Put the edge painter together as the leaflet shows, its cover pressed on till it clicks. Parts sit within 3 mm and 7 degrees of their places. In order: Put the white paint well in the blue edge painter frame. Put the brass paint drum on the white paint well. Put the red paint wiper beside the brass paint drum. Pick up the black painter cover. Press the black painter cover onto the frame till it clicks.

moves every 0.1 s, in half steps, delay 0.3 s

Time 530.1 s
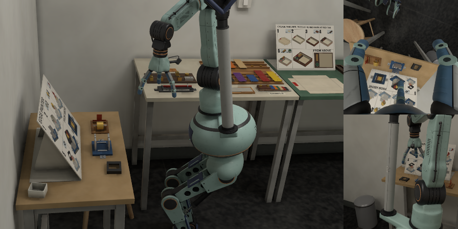C528 R500708694500600500497500400142t500418647i571541647m429541647e548624763

hold
B500501500
B501504500
B503509500
B504513500
B505517500
B506520500
B508524500
B509527500
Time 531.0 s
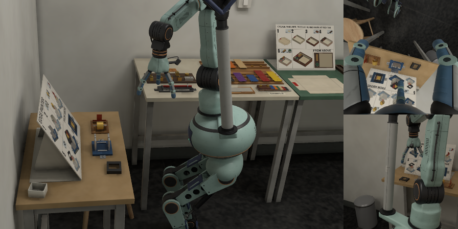C528 R498708690500600500497500400142t500418647i571541647m429541647e547624758

B509530500
B510532500
B510534500
B511536500
B511537500
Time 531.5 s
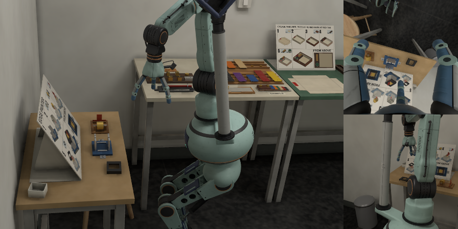C528 R494708677500600500497500400142t500418647i571541647m429541647e542624746

B512537500
B512537500
B511537501
B511536501
B511535500
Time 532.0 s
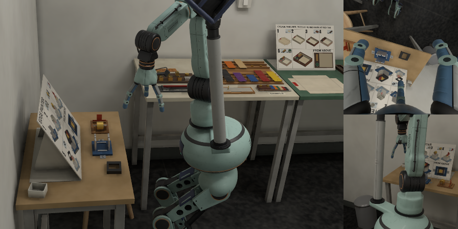C528 R486708655500600500497500400142t500418647i571541647m429541647e534624722

B510533500
B509531500
B509528500
B508525500
B507521500
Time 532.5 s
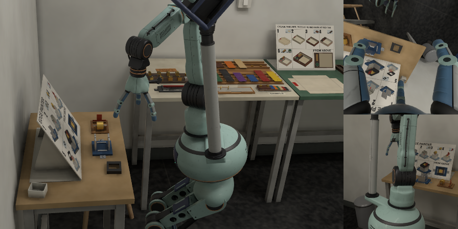C528 R480708638500600500497500400142t500418647i571541647m429541647e529624707

B505518500
B504514500
B503510500
B502506500
hold
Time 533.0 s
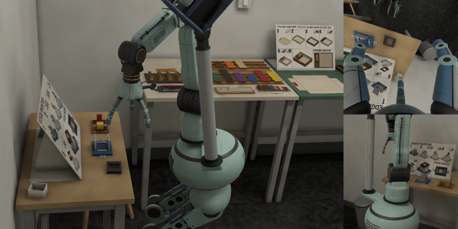C528 R476708624500600500497500400142t500418647i571541647m429541647e524624692

hold
Rt500502500i497498500m503498500
Rt500505499i493496501m507496501
Rt500505500i478487506m522487506
Rt500507500i478487505m522487505
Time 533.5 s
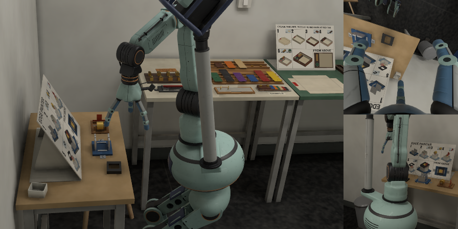C528 R475708622500600500497500400142t500418647i571541647m429541647e524624691

Ri478487503m522487503
Rt500503500i478487500m522487500
Ri478487498m522487498
Ri478488496m522488496
Ri481489495m519489495
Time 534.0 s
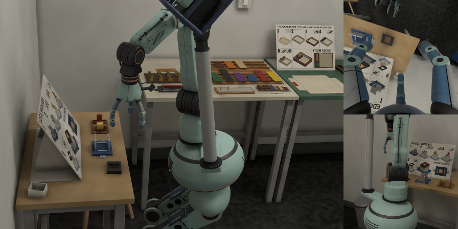C528 R475708622500600500497500400100t500427647i544525652m456525652e524624691

hold
Rt500499500
hold
R496502499t500499500
R482510491500494500500t500499500
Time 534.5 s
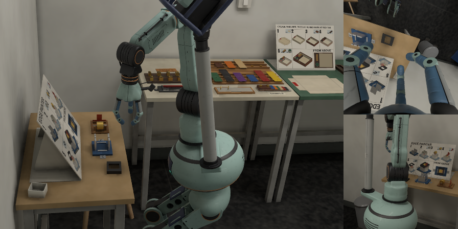C528 R475708622500600500497500400059t500427647i518510647m482510647e524624691

R462518478500484500500
R441530465500474500500
R428542456500464500500
R423550452500454500500
R420552448500450502500
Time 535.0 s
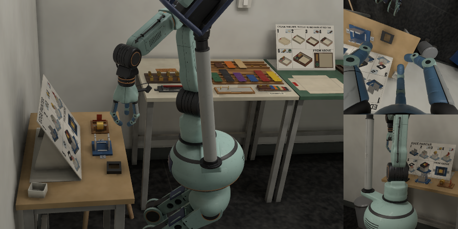C528 R471710620500600500502500400057t500426647i515509647m485509647e521625687

R423554442500446502500
R424554438500442502500
R428556439498442501500
R432558442498440501500
R432560442497440503500
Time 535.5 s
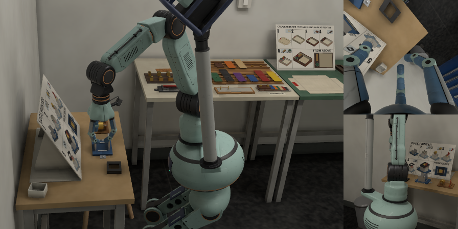C528 R448725604501600501549500413057t500426647i515508647m485508647e500635664

R428562441497440503500
R429564444500442502500
R431566446500444502500
R426568457498448501500
R424562475498454501500
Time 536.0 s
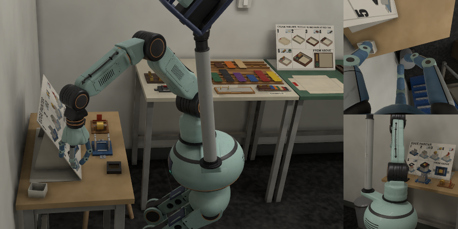C528 R429741588501600500588499452057t500426647i515508647m485508647e484654646

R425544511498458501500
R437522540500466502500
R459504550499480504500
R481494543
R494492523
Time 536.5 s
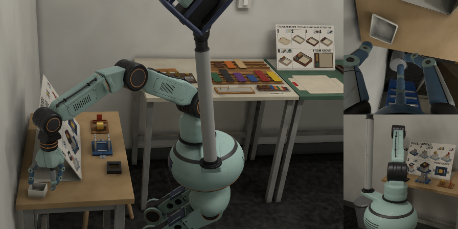C528 R410756583501600500600499495057t500426647i515508647m485508647e471673640

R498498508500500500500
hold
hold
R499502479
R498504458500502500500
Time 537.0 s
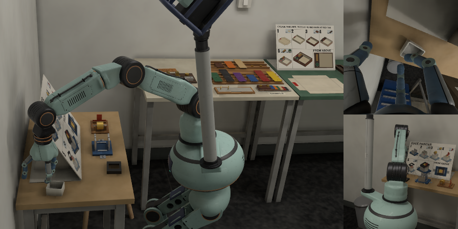C528 R405755590500600500600500501057t500426647i515508647m485508647e471671643

R498506456500512500500
R496506466500526500500
R496504474498542500500
R498506481498556500500
R500504484498562501500
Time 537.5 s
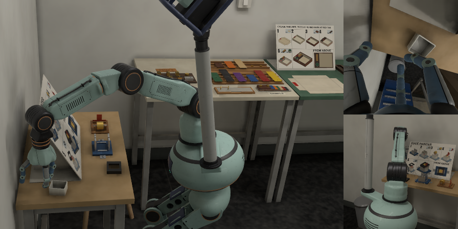C528 R405756584500600500600500497057t500426647i515508647m485508647e470677639

R499504487498562501500
R500502498498564501500
R504502509500562502500
R505500514500564502500
R503500513498564501500
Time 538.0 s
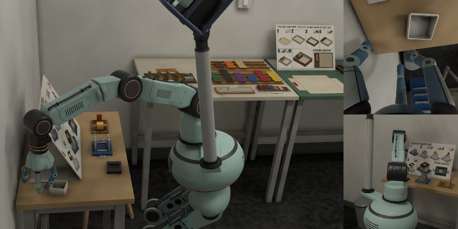C528 R405758578499600498582500443057t500426647i515508647m485508647e470681636

R501498513498562501500
R503498513500562500500
R503498511500564500500
R503498511500564502500
R503498513501562502500
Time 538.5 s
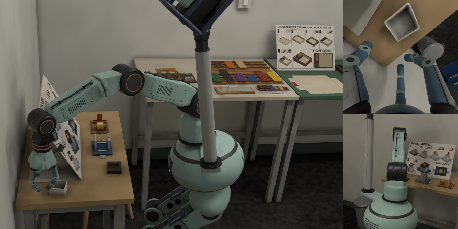C528 R405758581497600498541499409057t500426647i515508647m485508647e471675638

R503498513501564502500
R502498511500564502500
R501498513500564500500
R503498513502562500500
R503498511501562502500
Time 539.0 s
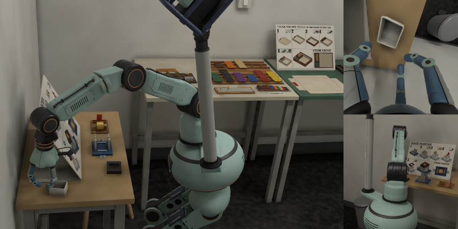C528 R406757585494600501475500403057t500426647i515508647m485508647e472671640

R503498511501564502500
R501498515502562500500
R501498515502564500500
R503496515500562500500
R503496515502564500500
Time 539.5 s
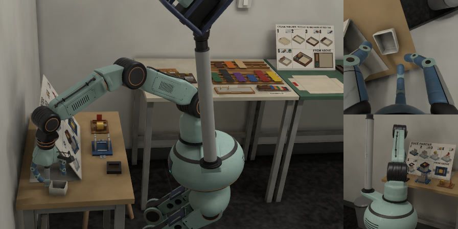C528 R407756588495600505428500430057t500426647i515508647m485508647e473671641

R504496517502562500500
R505498520502548500500
R507496522502536500500
R505496514500518500500
hold
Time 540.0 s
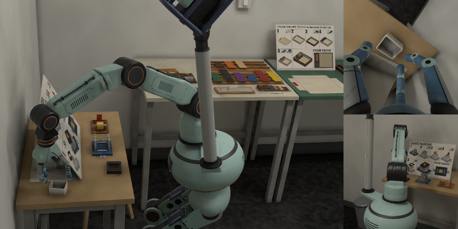C528 R408755593499600508401500488057t500426647i515508647m485508647e472669643

R500500500500500500500
hold
R500502500t500497500
R498512500
R498524500
R498534500
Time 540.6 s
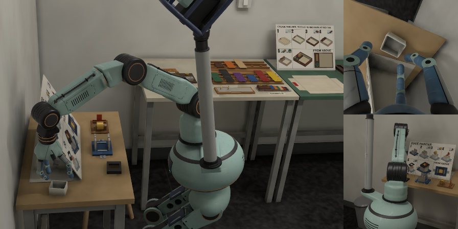C528 R409755596500600509400500500057t500426647i515508647m485508647e473668644

R498538500
R500536502
R501530504
R501522502
R500518500
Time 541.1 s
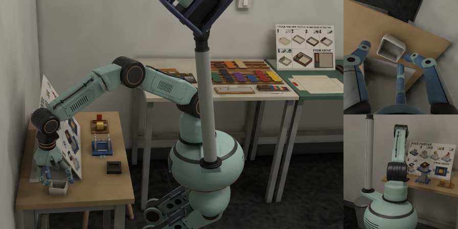C528 R408763595500600509400500500059t500423647i515508647m485508647e471672643

hold
hold
R500500500
hold
Rt500508501i498499500m502499500
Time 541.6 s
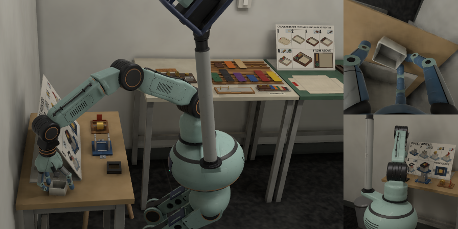C528 R408768596500600509400500500059t500423647i515508647m485508647e470673642

Rt500517504
Rt500517503
Rt500517502
Rt500517501
Rt500517500i499498499
Rt500517500i499494499m501495499
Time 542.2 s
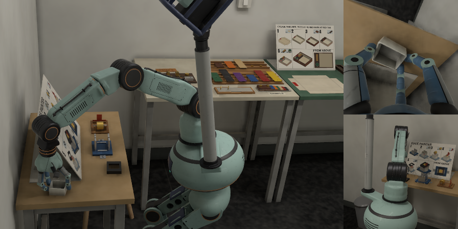C528 R408768596500600509400500500048t500436649i514508647m486508647e470673642

Rt500518500i499490498m502490498
Rt500518499i496489497m504489497
Rm505488496
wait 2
R500494500
R500488498
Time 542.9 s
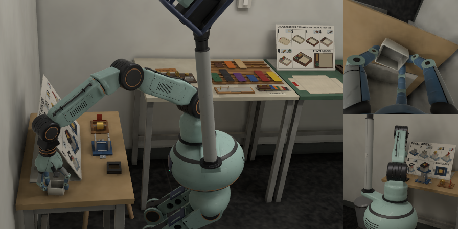C528 R408767596500600509400500500046t500443649i513512647m487512647e470673642

R500478498
R500470500
R500462500
R498458500
R498464500
R500476500
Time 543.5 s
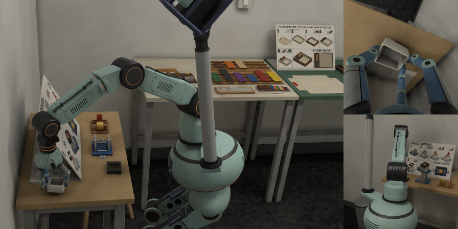C528 R408762596500600509400500500046t500443649i513512648m487512647e471670643

R500486500
hold
hold
hold
R516490492500494500500
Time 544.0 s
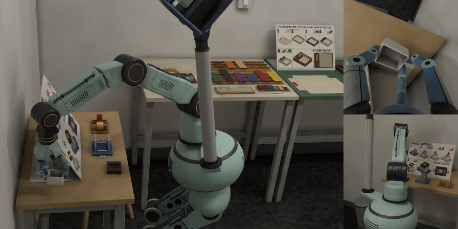C528 R408755596500600509400500500046t500443649i513512648m487512647e472668644

R536480486498484500500
R560466490496470499500
R578456502496458499500
R579458532496450499500
R570468560494444499500
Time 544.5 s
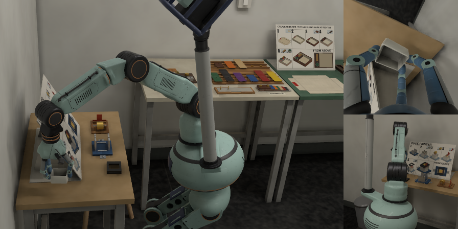C528 R414752594499600508400500491046t500443649i513512648m487512647e475665644

R552480581495440497500
R538488590497440497500
R529496591495438495500
R525500592495438495500
R522504596497438495500
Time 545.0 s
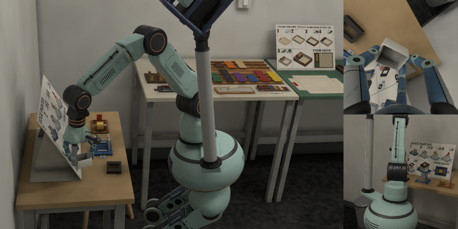C528 R432743610497600501421498438045t500443649i513512648m487512647e491641662

R520508595499440494500
R516512594499440494500
R514514596499438494500
R517514599499442494500
R519514601499446494500
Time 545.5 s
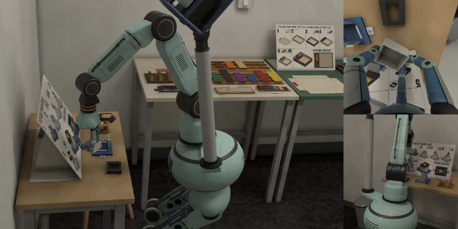C528 R438745636502600497469498405045t500443649i513512647m487512647e498633676

R520512593501452496500
R521512583501462496500
R519510564503478497500
R514506545
R509502523502498500500
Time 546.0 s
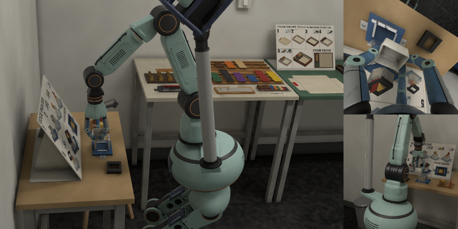C528 R442748660507600497513496401045t500443649i513512647m487512647e502631682

R502500507
hold
hold
hold
R502506499
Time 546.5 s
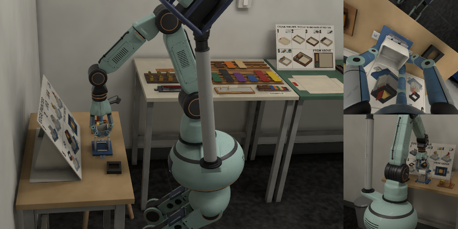C528 R445749668508600499519497402045t500443649i513512647m487512647e504630685

R502510499501500502500
R500512500
R498512500
R494508499
R490502498500500502500
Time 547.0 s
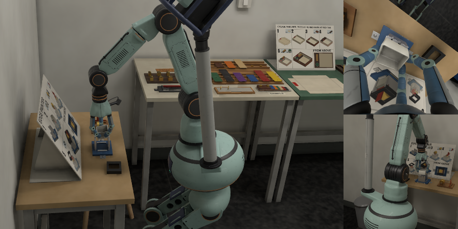C528 R445751668507600500519498402045t500443649i513512647m487512647e503630685

R496502499498500510500
R504504501496500517500
R506506499497500520500
R506510499499500514500
R504512501498500508500
